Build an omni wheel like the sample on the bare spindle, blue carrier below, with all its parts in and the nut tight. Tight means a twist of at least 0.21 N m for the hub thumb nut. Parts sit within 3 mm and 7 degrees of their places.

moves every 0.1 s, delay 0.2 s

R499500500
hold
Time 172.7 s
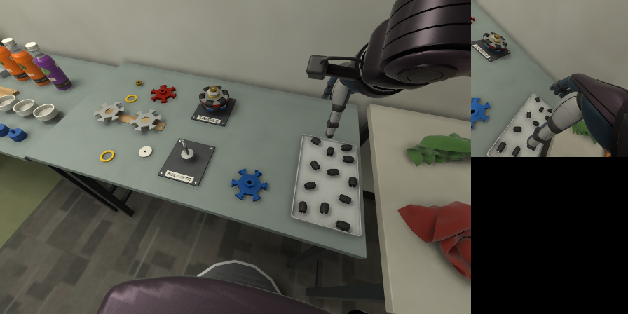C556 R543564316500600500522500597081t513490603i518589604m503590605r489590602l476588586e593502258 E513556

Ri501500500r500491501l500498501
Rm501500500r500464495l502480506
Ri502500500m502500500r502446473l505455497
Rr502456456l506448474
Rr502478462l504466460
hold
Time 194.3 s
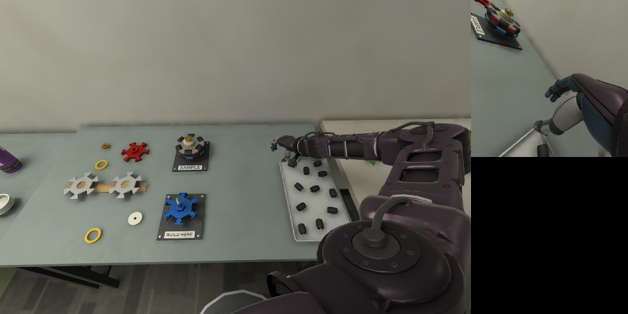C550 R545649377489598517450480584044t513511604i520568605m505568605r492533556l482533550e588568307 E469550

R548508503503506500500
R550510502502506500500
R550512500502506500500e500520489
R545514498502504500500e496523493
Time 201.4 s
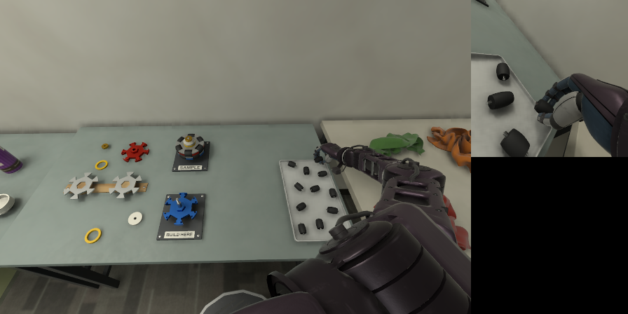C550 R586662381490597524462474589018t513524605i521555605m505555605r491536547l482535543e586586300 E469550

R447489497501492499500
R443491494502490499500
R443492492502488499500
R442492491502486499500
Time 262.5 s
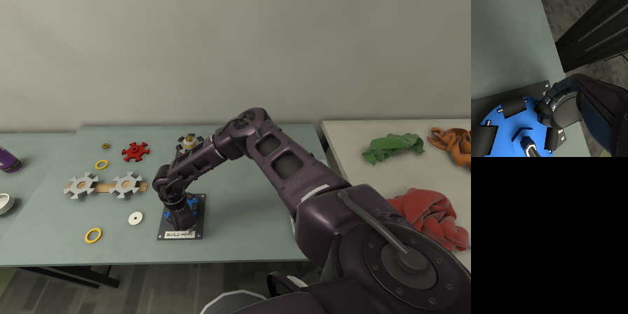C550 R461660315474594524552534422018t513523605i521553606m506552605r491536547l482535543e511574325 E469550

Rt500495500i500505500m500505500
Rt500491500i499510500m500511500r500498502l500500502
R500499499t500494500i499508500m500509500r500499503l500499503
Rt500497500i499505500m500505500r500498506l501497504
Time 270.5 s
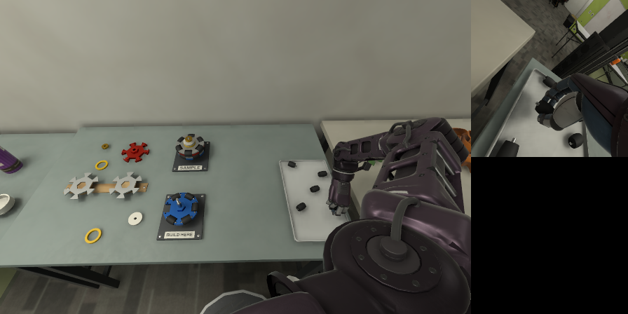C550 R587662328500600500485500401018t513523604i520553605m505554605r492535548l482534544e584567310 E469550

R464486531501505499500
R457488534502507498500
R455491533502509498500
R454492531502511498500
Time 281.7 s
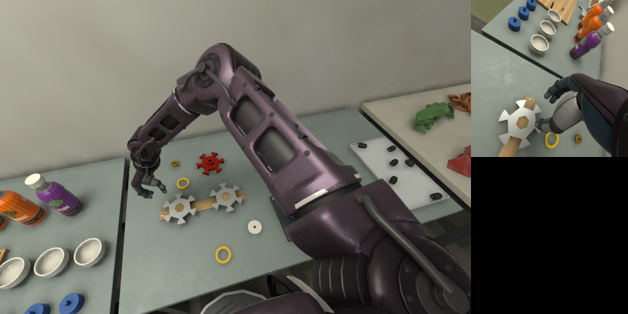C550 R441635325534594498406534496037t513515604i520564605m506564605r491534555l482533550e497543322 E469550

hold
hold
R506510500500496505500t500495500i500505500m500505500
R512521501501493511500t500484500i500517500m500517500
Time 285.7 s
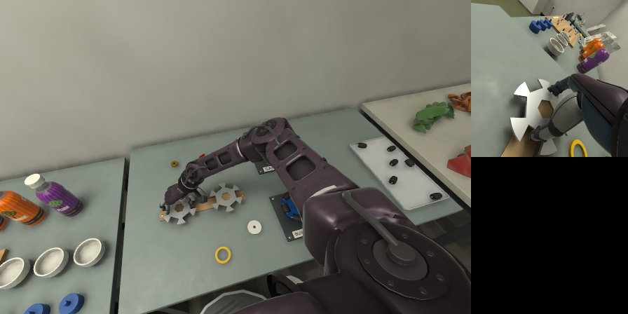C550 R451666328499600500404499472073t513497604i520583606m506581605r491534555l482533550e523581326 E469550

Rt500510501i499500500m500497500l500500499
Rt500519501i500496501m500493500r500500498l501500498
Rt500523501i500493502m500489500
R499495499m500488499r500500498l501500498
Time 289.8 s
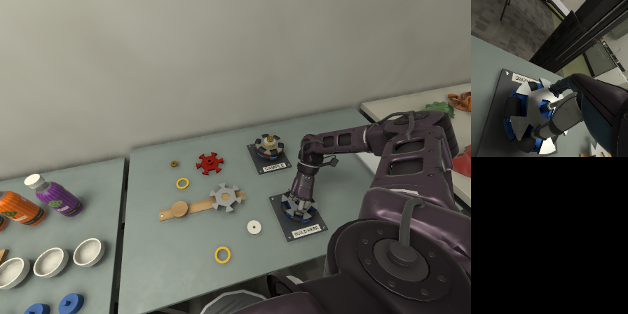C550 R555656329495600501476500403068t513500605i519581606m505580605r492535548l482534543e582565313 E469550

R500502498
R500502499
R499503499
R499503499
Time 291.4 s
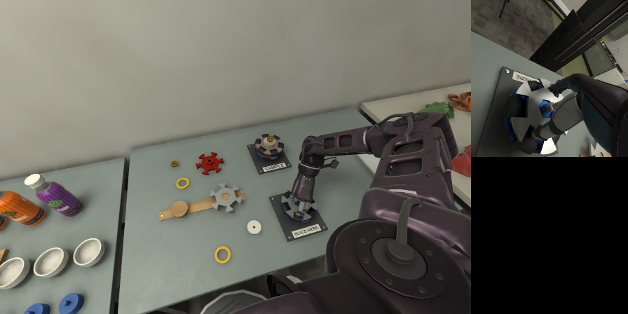C550 R555657329492600501476500403068t511500605i519581606m505580605r492536547l482535543e582566313 E469550

R500497498500503501500
R500496498t502520500
R500495498
R499496499
hold
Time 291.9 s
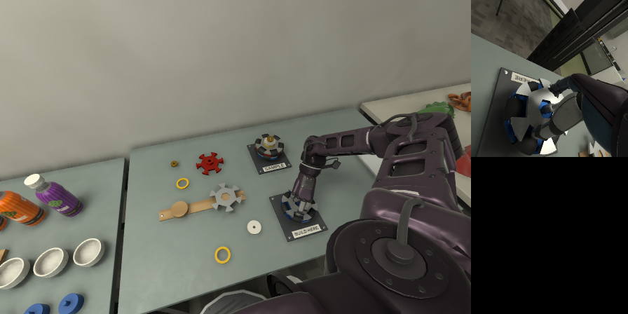C550 R556657329492600501474499404068t512500605i519581606m505580605r492536547l482535543e583565312 E469550

hold
hold
R499499500501499499500
R499500500501498499500
R499502500500498499500
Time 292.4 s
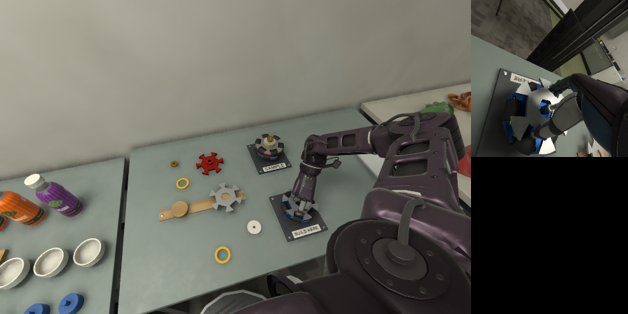C550 R556656329492600502474499404068t513500605i519581606m505580605r492536547l482535543e584565311 E469550

R499504500
R499504499
R499503499
R500502499
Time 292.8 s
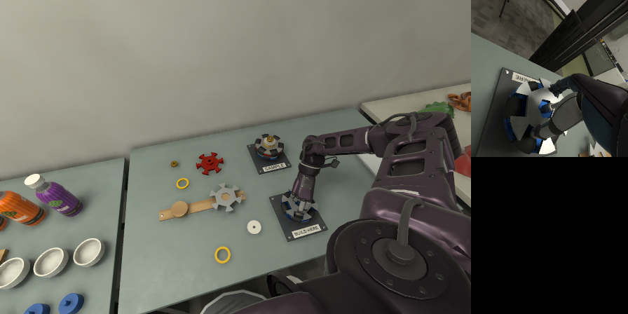C550 R555657329493600502476500403068t513500605i519581606m505580605r492536547l482535543e583565312 E469550

hold
hold
R499502500
R499501500501499500500
R498502500
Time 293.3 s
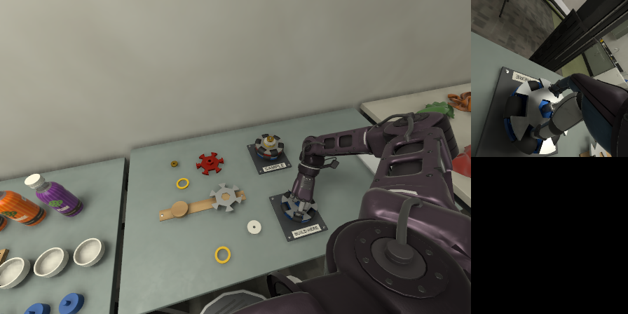C550 R555657329493600502476500403068t513500605i519581606m505580605r492536547l482535543e582566313 E469550

hold
R499502500
hold
hold
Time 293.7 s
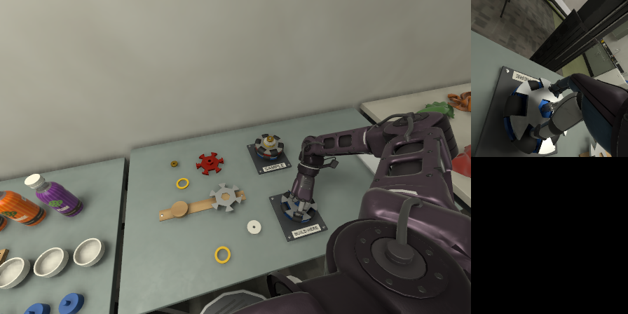C550 R555657329492600502477500403068t513500605i519581606m505580605r492536547l482535543e582566313 E469550

Rt499520500
R499501500
R499498500500500501500
R499495499
R500494499
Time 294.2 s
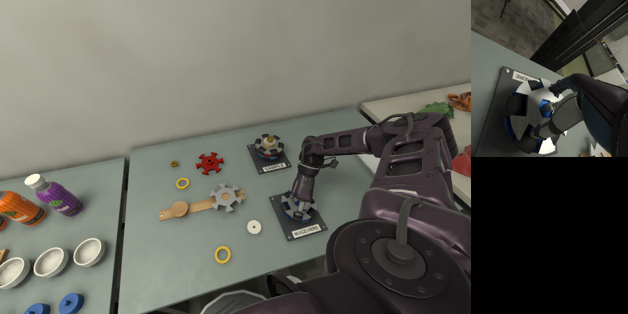C550 R555657330493600502477500403068t513500605i519581606m505580605r492536547l482535543e582566313 E469550

R500494499
hold
hold
hold
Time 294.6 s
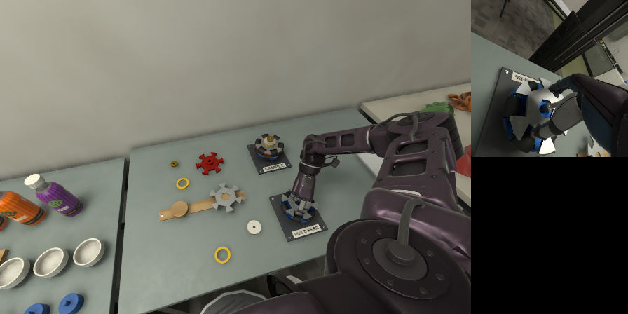C550 R555656329492600502477500403068t513500605i519581606m505580605r492536547l482535543e583565312 E469550

R499503499
R500506498500501499500
R500506498
R500504499
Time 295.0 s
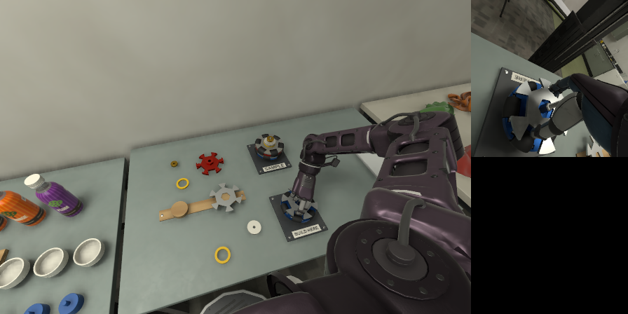C550 R555656329492600502476500403068t513500605i519581606m505580605r492536547l482535543e583565312 E469550

R499502499
hold
hold
R499502501t499519500i501493502
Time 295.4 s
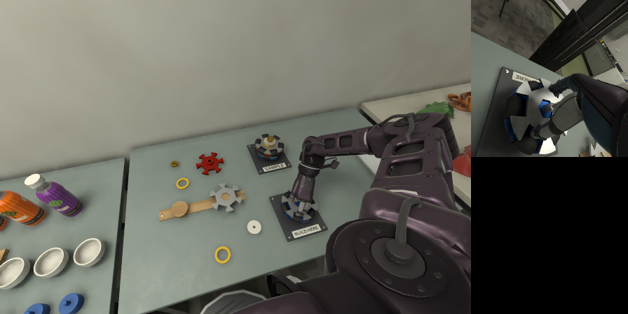C550 R555657329492600502476500403068t513500605i519581606m505580605r492536547l482535543e582566312 E469550

hold
R499502501
hold
R499501501500501501500
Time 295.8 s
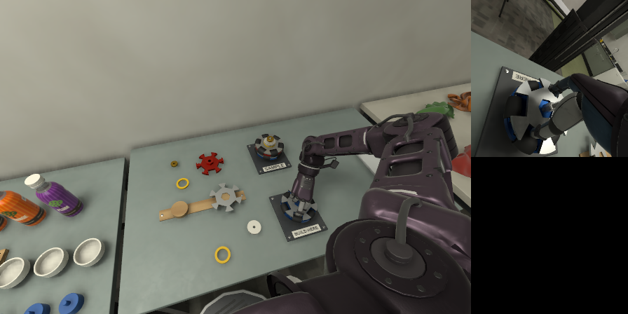C550 R555657329492600502476500403069t513500605i520582607m505580605r492536547l482535543e582566313 E469550

hold
R499501500500500500500
hold
hold
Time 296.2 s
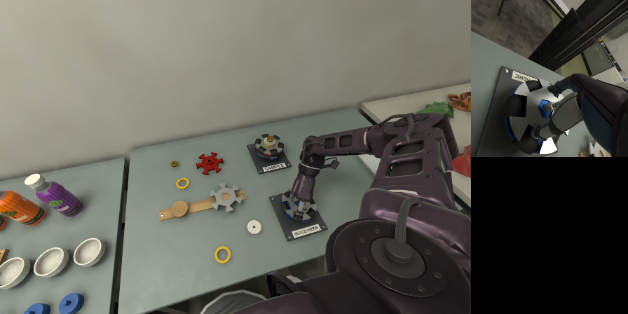C550 R555657330492600502475500403068t512500605i520581607m506580605r492536547l482535543e582566313 E469550

R498501501
hold
hold
R497502502
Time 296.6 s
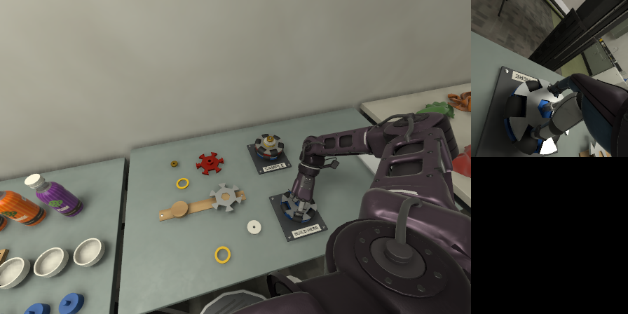C550 R555658330492600502475500403069t512500605i520581607m506580605r492536547l482535543e582566313 E469550

hold
R498502501
Rt500519500i498492501
hold
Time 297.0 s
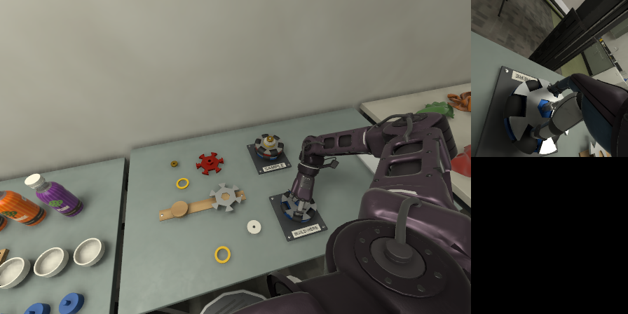C550 R555658330492600502475500403068t513500605i521581607m506580605r492536547l482535543e582566313 E469550

hold
hold
hold
hold
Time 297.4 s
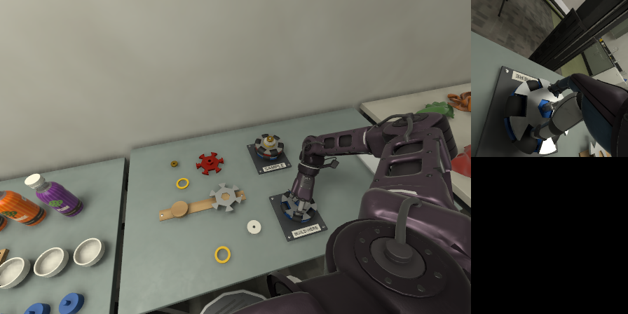C550 R555658330492600502475500403068t513500605i520581607m506580605r492536547l482535543e582566313 E469550

R497501501
hold
R496502501
R497502501
hold
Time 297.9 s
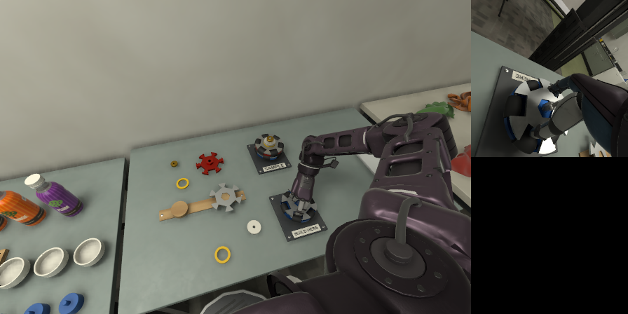C550 R555657330492600502475500403068t513500605i520581607m506580605r492536547l482535543e582566313 E469550

R498502501
hold
hold
R497502501
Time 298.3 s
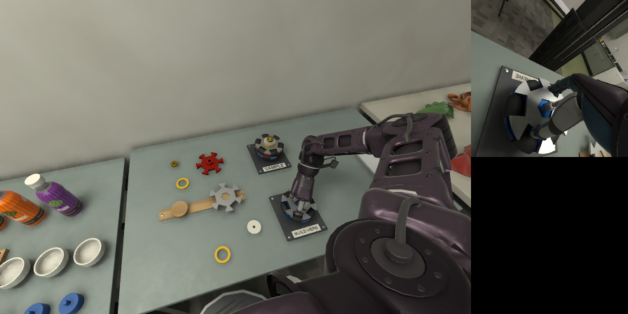C550 R555657330492600502475500403068t514500605i520581607m506580605r492536547l482535543e582566313 E469550

R497501501
R496501501
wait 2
R497502501
hold
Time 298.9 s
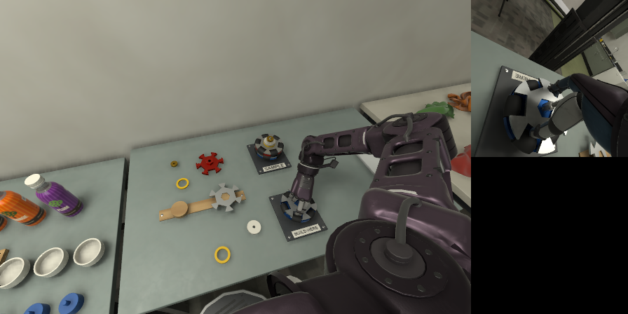C550 R555657330492600502475500403068t514500605i520581607m506580605r492536547l482535543e582566313 E469550

hold
Rt499510501i499496501m500493500
Rt499500500i500499500m500499500
Rt500498500i500502500m500502500
Rt500497500i500503499m500503500
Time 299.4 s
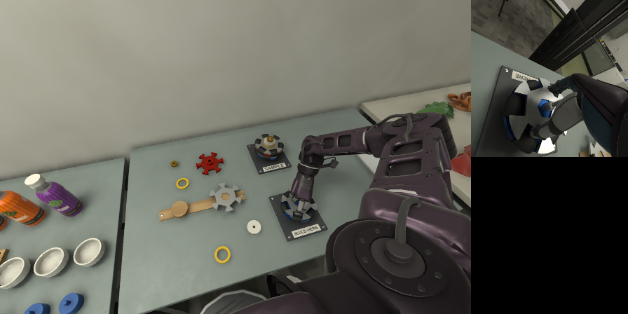C550 R555658330492600502475500403068t514500605i520581607m506580605r492536547l482535543e582566313 E469550

hold
Rt499498500m500502500
Rt499499500
Ri499501500
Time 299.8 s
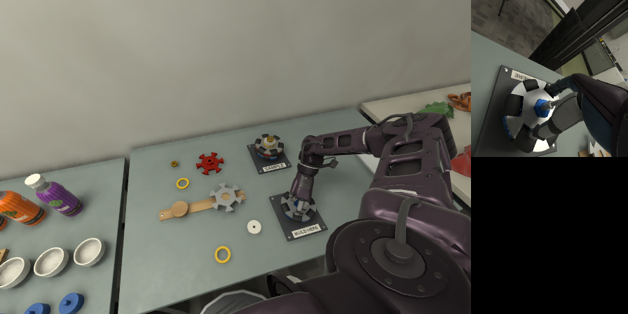C550 R555657330492600502475500403074t515497605i521583606m506583605r492536547l482535543e582566313 E469550

Rt498500500
hold
R498501499
R498500499
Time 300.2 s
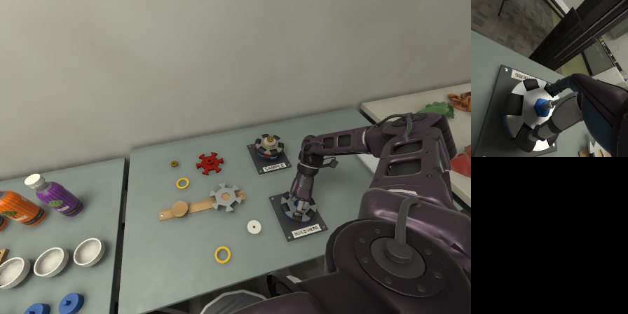C550 R555658330492600502475500403077t515495605i521584606m506584605r492536547l482535543e582566313 E469550

R498498500t498502501
R499495500
R499491499
R499488498t500499500i500498500m499502500r500498502l500498502
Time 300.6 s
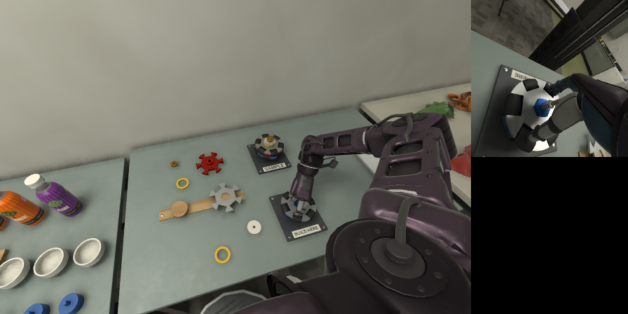C550 R554657330492600502475500403077t513495605i520585606m506584605r492536547l482535543e582566312 E469550

R499490499t500497499i500499500r500498505l500499503
R499495500i500501500r500499504l500498504
Rr500500503
Rr500501503l500500501
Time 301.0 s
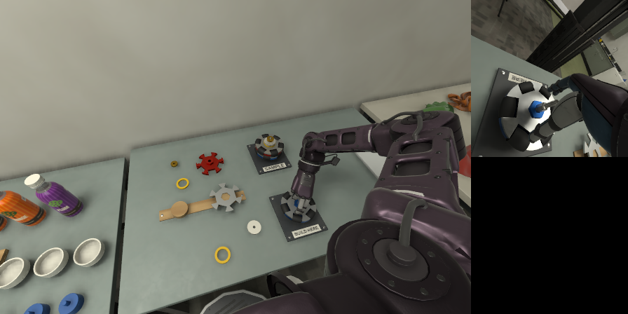C550 R554653330492600502475500403077t513495605i520583606m506585605r492534549l482534545e584564311 E469550

Rl501500501
R497497499500503500500t500506500i500490500m500489500r500500504l501500503
R491493501500509500500r500499503
R479491504500514499500i500492499m500495500
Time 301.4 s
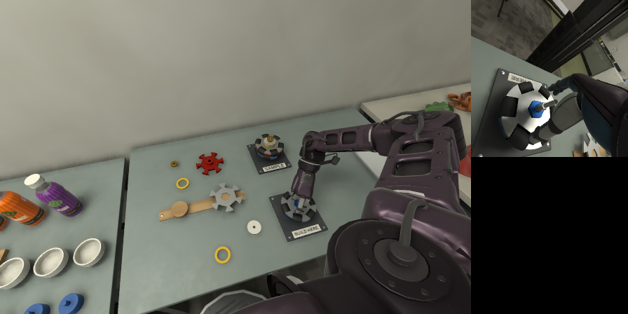C550 R554653330492600502475500403080t513494604i520585606m505586605r492535553l482533547e584564311 E469550

R465493508500517499500t500505500i500499499m500497500
R454495511500518499500t500502500i500502500m500499500
R449496513499518499500t500510500i500497500m500493499r500500499l500500499
R449498513499518500500t500501500i500499500m500499500r500500499l500499500
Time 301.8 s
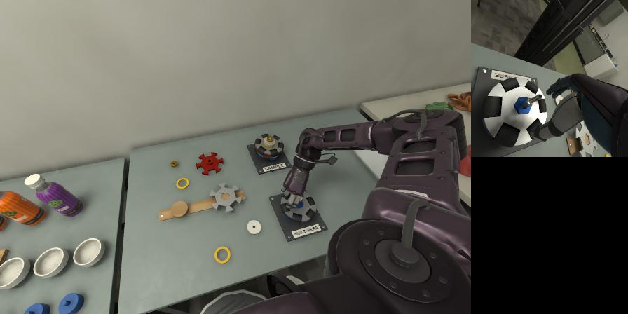C550 R546650332493600503458500409064t513500604i520575605m505577605r492534556l482533550e583563312 E469550

R450501513500519500500t500510500i500494500m500496500l500500499e478504515
R450503512500519500500t500498500i500501500m500502500r500500501l500500501e475503516
R449503511500518500500r500500501e474505515
R449503511500518500500m500502500
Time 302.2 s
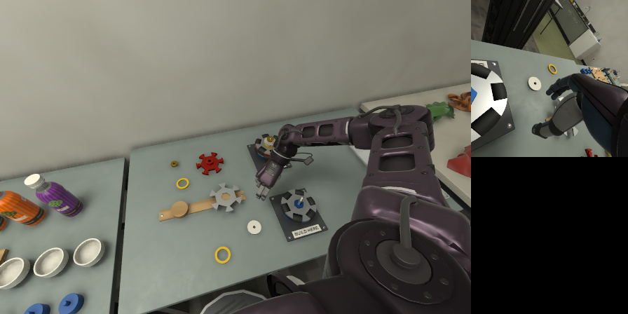C550 R525650337496600503435500424055t513506605i520573605m505573605r492534555l482533550e575566318 E469550

R452503513500519499500
R452504513500519499500
R451504511500518500500
R451503510500518500500
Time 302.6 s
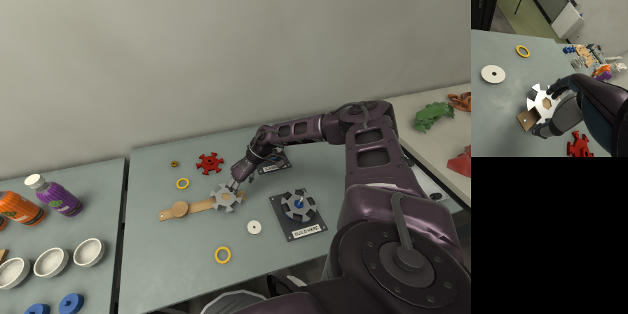C550 R504651342498600503417500444058t513504605i520575605m505574605r492534556l482533550e563568324 E469550

R451503511500519500500
R451505512500518500500
R450507511500518500500
R449508510500519500500
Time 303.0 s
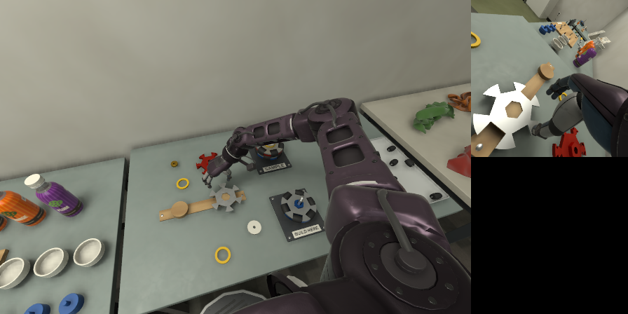C550 R483653347499600502405500469058t513504605i520575605m505574605r492534556l482533550e549570328 E469550

R451509510500519500500
R454511511501518500500
R458515510501518500500
R468517508500517500500
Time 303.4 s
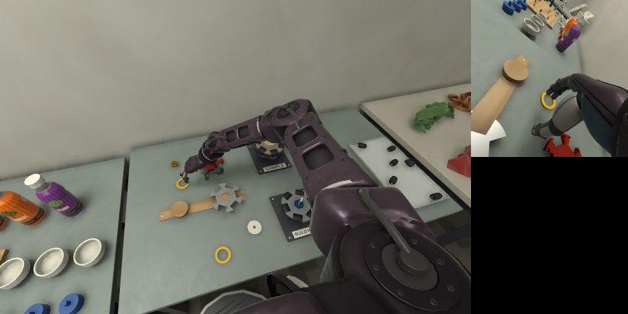C550 R462657352500600500400500495058t513504605i520575605m505574605r492534556l482533550e531572329 E469550

R480519505500516500500
R490515502501512500500
R497507500
hold
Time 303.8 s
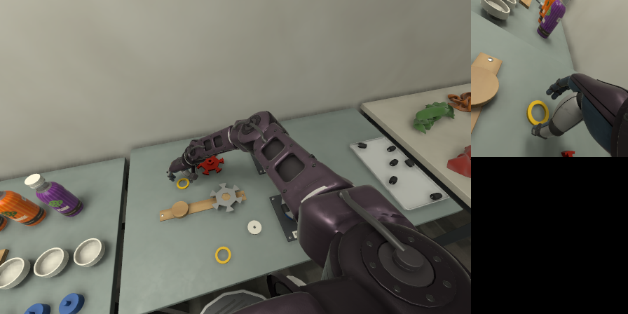C550 R448664355500600499402500520058t513504605i520575605m505574605r492534556l482533550e514577325 E469550

hold
hold
hold
R501506500
R501512501
